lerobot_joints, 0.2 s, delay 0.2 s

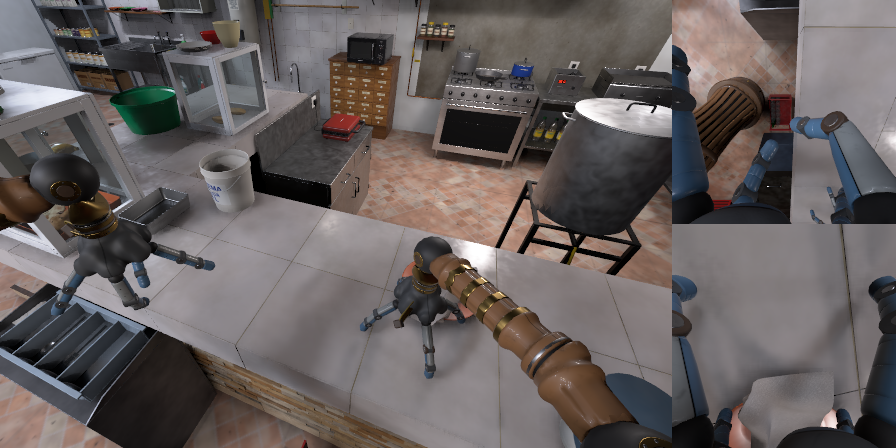R joints 104 93 -99 102 91 -80 16, 418 -746 12, 0 1 -100, 95 -32 -1, 195, tips 0 -137 159, 136 0 162, 0 138 161, -137 0 162. L joints 7 101 -80 86 -80 100 81, 628 -146 240, 0 0 -100, 100 0 0, 32, tips 0 26 179, 146 0 157, 0 -26 179, -144 0 159. Torso joints 434. Camera 88 -375 771, 70 -30 -65, -40 -92 -1
{"right_j1.pos": 104.2, "right_j2.pos": 92.9, "right_j3.pos": -99.4, "right_j4.pos": 102.0, "right_j5.pos": 91.2, "right_j6.pos": -80.3, "right_j7.pos": 16.3, "right_grip.pos": 100, "right_thumb_x.pos": 0.0, "right_thumb_y.pos": -136.6, "right_thumb_z.pos": 158.9, "right_index_x.pos": 136.5, "right_index_y.pos": 0.0, "right_index_z.pos": 162.4, "right_middle_x.pos": 0.0, "right_middle_y.pos": 138.4, "right_middle_z.pos": 161.4, "right_ring_x.pos": -137.3, "right_ring_y.pos": -0.1, "right_ring_z.pos": 162.0, "left_j1.pos": 6.8, "left_j2.pos": 101.0, "left_j3.pos": -80.4, "left_j4.pos": 85.9, "left_j5.pos": -79.6, "left_j6.pos": 100.1, "left_j7.pos": 81.1, "left_grip.pos": 17, "left_thumb_x.pos": 0.0, "left_thumb_y.pos": 25.9, "left_thumb_z.pos": 178.8, "left_index_x.pos": 146.0, "left_index_y.pos": 0.0, "left_index_z.pos": 157.4, "left_middle_x.pos": -0.1, "left_middle_y.pos": -26.2, "left_middle_z.pos": 178.9, "left_ring_x.pos": -144.0, "left_ring_y.pos": 0.0, "left_ring_z.pos": 159.4, "t1.pos": 434.1}

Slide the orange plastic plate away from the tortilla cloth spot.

{"right_j1.pos": 101.6, "right_j2.pos": 92.4, "right_j3.pos": -98.9, "right_j4.pos": 92.0, "right_j5.pos": 92.0, "right_j6.pos": -81.1, "right_j7.pos": 9.1, "right_grip.pos": 100, "right_thumb_x.pos": 0.0, "right_thumb_y.pos": -136.5, "right_thumb_z.pos": 159.0, "right_index_x.pos": 137.9, "right_index_y.pos": 0.0, "right_index_z.pos": 161.2, "right_middle_x.pos": 0.1, "right_middle_y.pos": 138.9, "right_middle_z.pos": 160.9, "right_ring_x.pos": -137.9, "right_ring_y.pos": 0.3, "right_ring_z.pos": 161.2, "left_j1.pos": 6.7, "left_j2.pos": 101.2, "left_j3.pos": -80.2, "left_j4.pos": 85.7, "left_j5.pos": -79.4, "left_j6.pos": 100.3, "left_j7.pos": 81.0, "left_grip.pos": 17, "left_thumb_x.pos": 0.0, "left_thumb_y.pos": 26.4, "left_thumb_z.pos": 178.5, "left_index_x.pos": 145.6, "left_index_y.pos": 0.0, "left_index_z.pos": 157.5, "left_middle_x.pos": 0.0, "left_middle_y.pos": -26.1, "left_middle_z.pos": 178.9, "left_ring_x.pos": -146.6, "left_ring_y.pos": 0.0, "left_ring_z.pos": 156.9, "t1.pos": 431.7}
